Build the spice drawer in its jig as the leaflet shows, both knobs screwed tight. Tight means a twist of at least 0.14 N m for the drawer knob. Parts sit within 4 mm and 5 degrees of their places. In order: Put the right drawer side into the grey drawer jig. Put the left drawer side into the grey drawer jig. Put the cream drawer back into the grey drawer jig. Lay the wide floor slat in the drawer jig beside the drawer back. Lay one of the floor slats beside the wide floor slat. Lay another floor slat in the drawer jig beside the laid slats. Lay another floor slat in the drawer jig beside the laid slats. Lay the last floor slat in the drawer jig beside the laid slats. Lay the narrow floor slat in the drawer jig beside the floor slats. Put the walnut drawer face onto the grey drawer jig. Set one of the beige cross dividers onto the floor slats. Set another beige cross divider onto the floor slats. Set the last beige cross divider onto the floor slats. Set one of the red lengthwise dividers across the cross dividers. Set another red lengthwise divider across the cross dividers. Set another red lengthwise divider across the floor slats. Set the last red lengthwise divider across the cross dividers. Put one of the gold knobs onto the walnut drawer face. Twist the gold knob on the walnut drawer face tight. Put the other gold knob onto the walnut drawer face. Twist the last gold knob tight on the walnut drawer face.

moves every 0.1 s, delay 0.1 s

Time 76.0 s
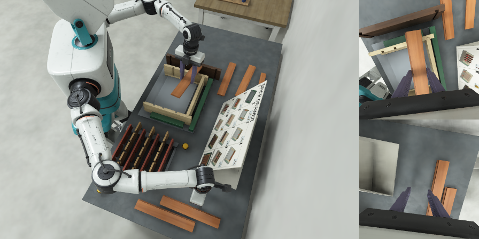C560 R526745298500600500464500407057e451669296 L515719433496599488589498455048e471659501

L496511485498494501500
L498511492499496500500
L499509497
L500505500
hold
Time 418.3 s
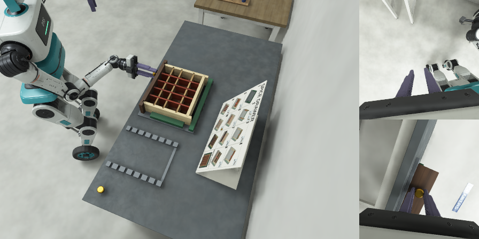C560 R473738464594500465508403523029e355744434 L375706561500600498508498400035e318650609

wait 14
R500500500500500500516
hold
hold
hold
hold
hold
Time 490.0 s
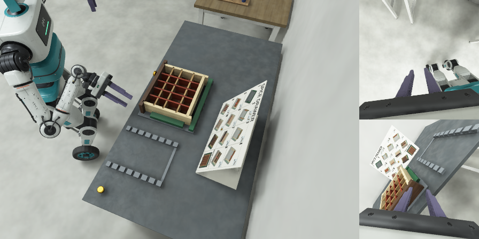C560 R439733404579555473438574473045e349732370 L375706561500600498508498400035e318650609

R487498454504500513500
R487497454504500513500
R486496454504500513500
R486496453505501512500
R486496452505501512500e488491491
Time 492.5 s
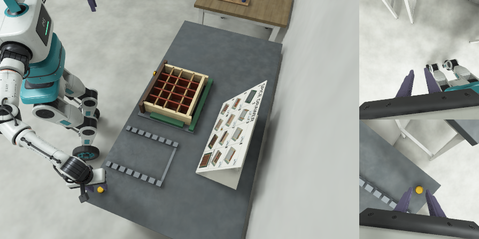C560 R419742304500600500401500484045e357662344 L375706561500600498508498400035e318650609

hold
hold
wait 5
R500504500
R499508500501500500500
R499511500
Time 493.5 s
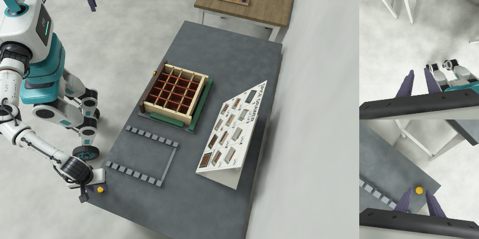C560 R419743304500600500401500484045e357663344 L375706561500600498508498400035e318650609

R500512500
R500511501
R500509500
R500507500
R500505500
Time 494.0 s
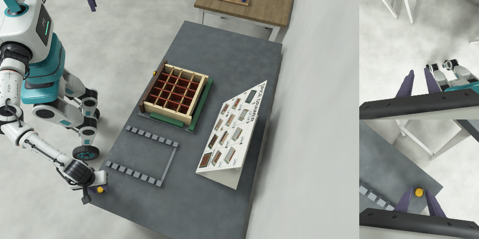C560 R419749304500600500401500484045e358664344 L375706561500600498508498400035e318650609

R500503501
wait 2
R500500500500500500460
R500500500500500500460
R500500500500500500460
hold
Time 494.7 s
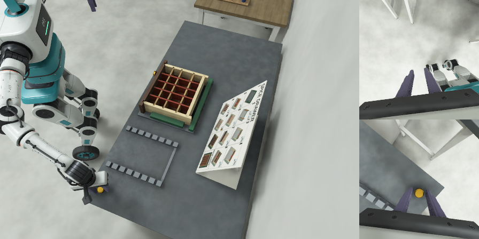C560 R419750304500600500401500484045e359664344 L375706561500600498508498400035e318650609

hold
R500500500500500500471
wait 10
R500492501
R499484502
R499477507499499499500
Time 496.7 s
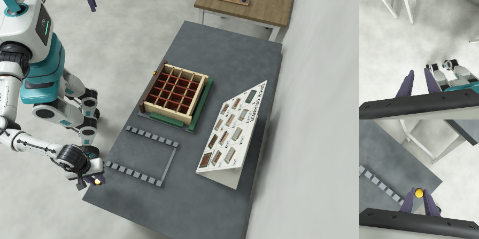C560 R420738310507600493402506479029e345681341 L375706561500600498508498400035e318650609

R503496522489493490500
R504496523489493490500
R504495524488493490500
R504495525488493490500
R504495526488492490500
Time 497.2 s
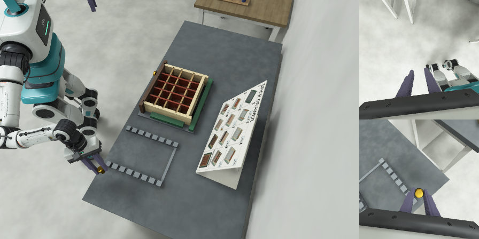C560 R422735322527593473408517465029e334700344 L375706561500600498508498400035e318650609

R504494526488492490500
R504494527488493490500
R504495527488493491500
R504495528487492491500
R504496529487492492500
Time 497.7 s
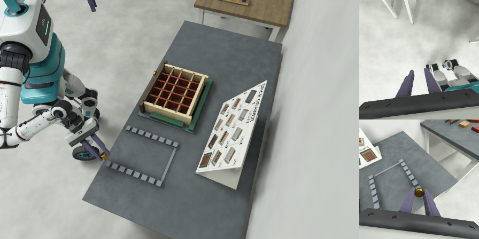C560 R424731336548577458418523448029e325709348 L375706561500600498508498400035e318650609

R504497529486492493500
R504498530485492495500
R505497530485493495500
R505497530485493496500
R506497530485493498500
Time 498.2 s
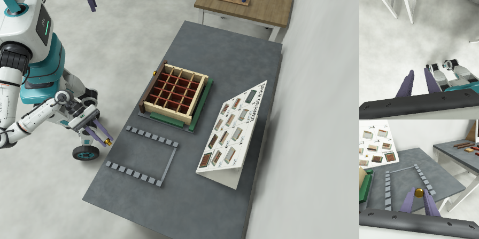C560 R426729352563557448429516432029e323708347 L375706561500600498508498400035e318650609

R506498528484494499500e534488494
R506499526484495500500e531508505
R505501527484495500500e525525514
R505502529483494501500
R506502530483494501500
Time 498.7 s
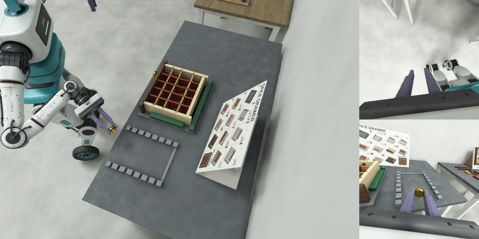C560 R429728368571538440437495423029e338708348 L375706561500600499508499400035e318650609

R507502531483495501500
R506501531483495501500e513529525
R506500530484494501500e505529526
R506500529484494502500e498529527
R507500529483494502500e496526527
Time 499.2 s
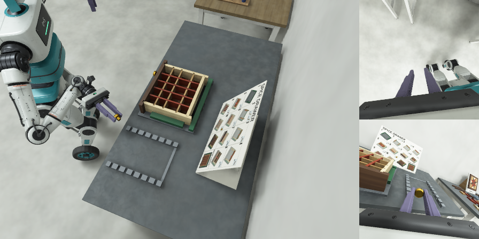C560 R432728385576520438445469422029e346725361 L376706561500600498508498400035e318650609

R508501529483493502500
R508504528484493503500
R508505527485493504500
R509506528485493505500
R510506527485492506500
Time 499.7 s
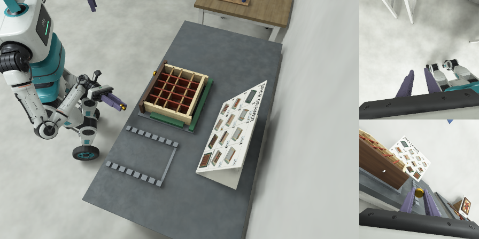C560 R436729401582505444456443430029e348734372 L375706561500600498508498400035e318650609

R511506525485492506500
R511507524486492506500
R511507523486492506500
R510506523486492506500
R510506522488493506500
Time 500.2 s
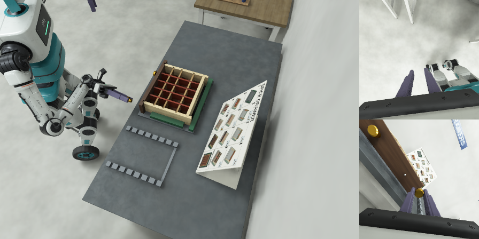C560 R442733415589500455472421445029e353735376 L375706561500600498508498400035e318650609

R512506521490494505500e513499506
R515507520491495504500
R516507515494497503500
R516506511497498502500
R512505506
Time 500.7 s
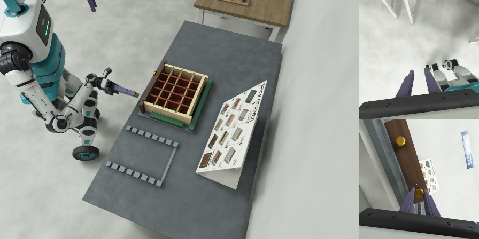C560 R450737426593500464484410459029e358735380 L375706561500600498508498400035e318650609

R508505503
R504503502
hold
hold
hold
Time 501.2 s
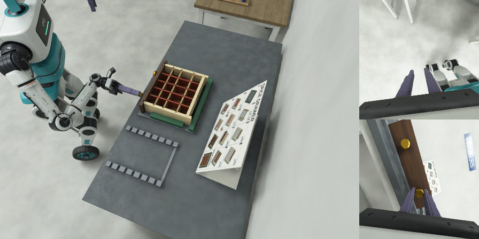C560 R453738428594500465485410459029e360736382 L375706561500600498508498400035e318650609

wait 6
R502499499
R503499498
R504498498
R504498498
R504499498
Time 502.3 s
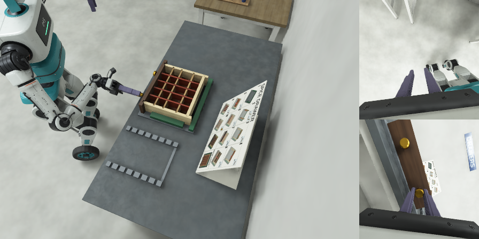C560 R455738427594500465485410459029e361735382 L375706561500600498508498400035e318650609

R504500499
R503500499
R502500499
R502500499
hold
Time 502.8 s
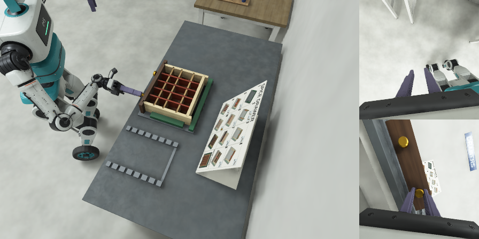C560 R456738427594500465485410459029e361735382 L375706561500600498508498400035e318650609

R501500500
hold
R501500500
R502500499
hold
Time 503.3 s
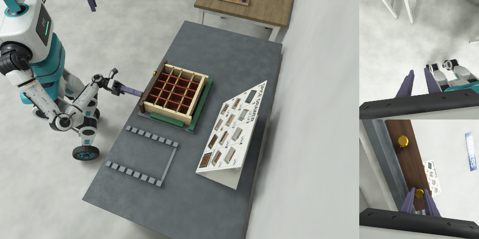C560 R457738426594500465485410459029e362735382 L375706561500600498508498400035e318650609

R501500499
R501500500
R502499500
R502499500
hold
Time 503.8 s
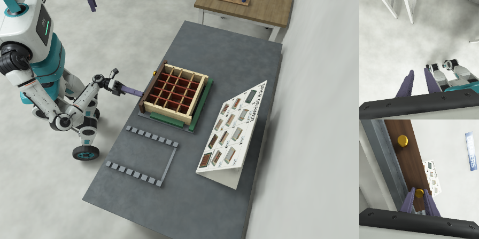C560 R458738426594500465485410459029e362734382 L375706561500600498508498400035e318650609

R501500499
hold
hold
R501500500
hold
hold
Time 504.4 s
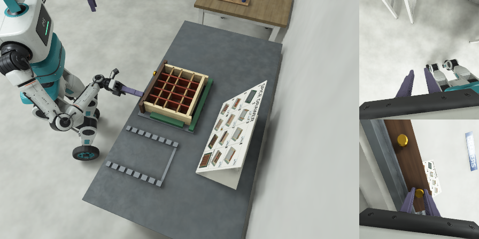C560 R459738426594500465485410459029e362734382 L375706561500600498508498400035e318650609

hold
R501499500
hold
R501499500
R501499500
R502499500
hold
R500499500
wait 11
R501500500
R502500500508500496500
R502500500525500490500
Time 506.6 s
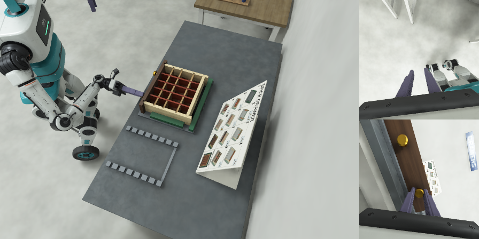C560 R459738426594500465485410459029e362734382 L375706561500600498508498400035e318650609

R502500500538500485500
R502500500543500483500
R502500500544500483500
R501499500544500483500
R502499500544500483500
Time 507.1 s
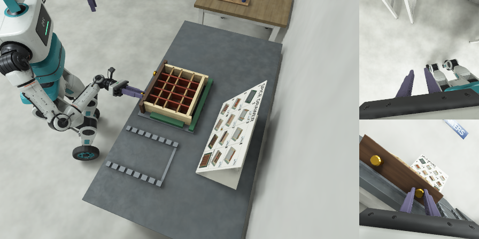C560 R459738425594500465468459414029e357738384 L375706561500600498508498400035e318650609

R502499500543500483500
R502499500543500484500
R501499500544500483500
R501499500544500483500
R502499499544500484500
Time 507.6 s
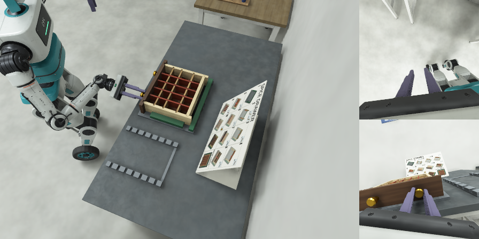C560 R458739425594500465469544416029e351742389 L375706561500600498508498400035e318650609

R502500499543500483500
R501500500543500483500
R501500500543500484500
R501500499543500484500
R502500499543500484500
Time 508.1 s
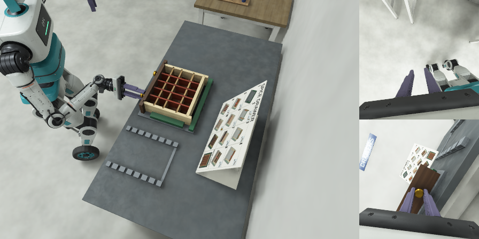C560 R459740425594500465492597477029e344746394 L375706561500600498508498400035e318650609

R501500499544500484500
R501500499544500483500
R501500499543500484500
R501500499543500484500
R501500500543500484500
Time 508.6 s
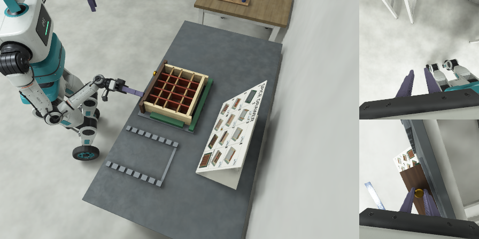C560 R459740425594500465520581555029e339748400 L375706561500600498508498400035e318650609

R502500500543500484500
R502500500543500483500
R501500500543500483500
R501500500543500484500
R501500500543500484500
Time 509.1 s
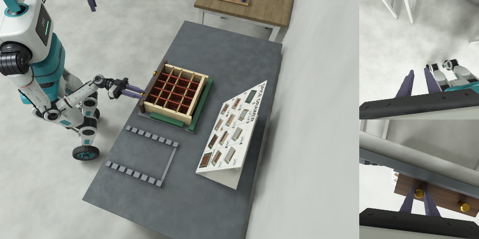C560 R459740426594500465535507593029e334750407 L375706561500600498508498400035e318650609

R501500500544500483500
R502500500544500483500
R502500500543500483500
R501500500535500487500
R501500500518500493500
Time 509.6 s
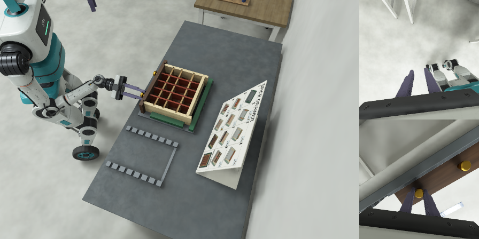C560 R459739427594500465524428565029e330750414 L375706561500600498508498400035e318650609

hold
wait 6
R501500500500500500507
hold
hold
hold
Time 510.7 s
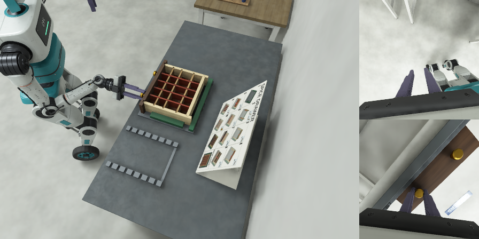C560 R459739426594500465520417552029e329750415 L375706561500600498508498400035e318650609

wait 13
R500500500500500500516
hold
hold
hold
hold
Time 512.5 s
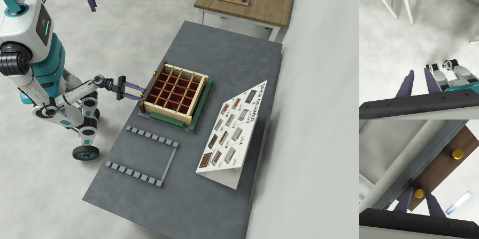C560 R459739426594500465519417552045e329750415 L375706561500600498508498400035e318650609

hold
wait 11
R500500500496500502500
R500500500484500506500
R500500500475500509500
R500500500472500511500
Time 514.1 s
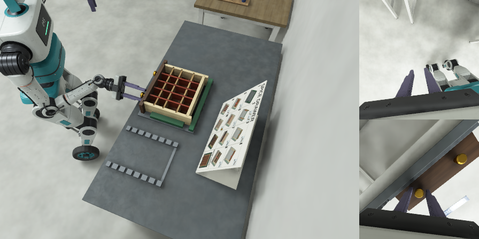C560 R459739426594500465524428565045e330750414 L375706561500600498508498400035e318650609

R500500500471500511500
R500500500471500511500
R500500500472500511500
R500500500472500511500
R500500501471500511500
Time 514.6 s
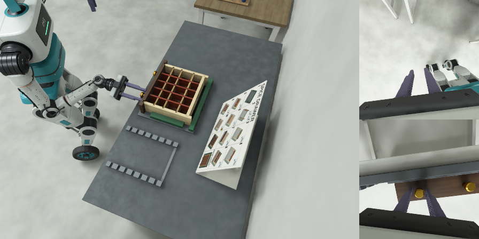C560 R459740426594500465534477591045e331750411 L375706561500600498508498400035e318650609

R500500500471500511500
R501500500472500511500
R501499500472500511500
R500500500471500511500
R499500500471500511500
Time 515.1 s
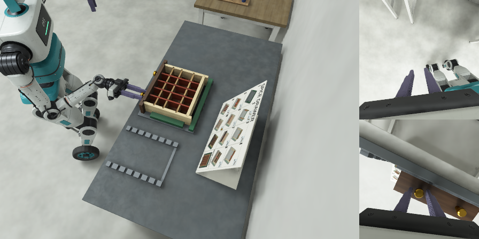C560 R459740426594500465533535588045e333750408 L375706561500600498508498400035e318650609

R500500500472500511500
R500500500472500511500
R500501500471500511500
R500500500471500511500
R500500500472500511500
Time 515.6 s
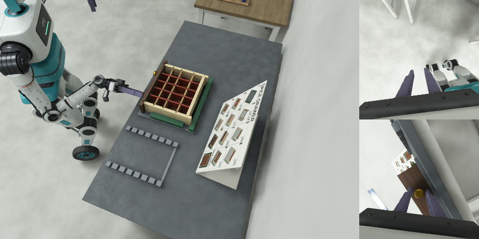C560 R459740425594500465520581555045e336749404 L375706561500600498508498400035e318650609

R500500500472500510500
R500500500471500510500
R500500500471500511500
R500500500472500511500
R500499500472500511500
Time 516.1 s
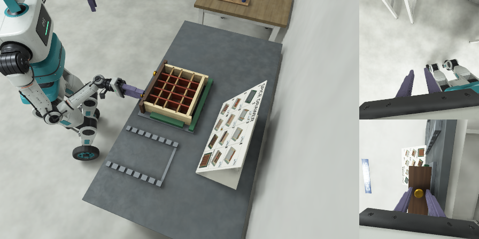C560 R459740425594500466502600505045e338748401 L375706561500600498508498400035e318650609

R500499500472500511500
R501500500471500511500
R501501499471500511500
R500501500476500509500
R500500500487500505500
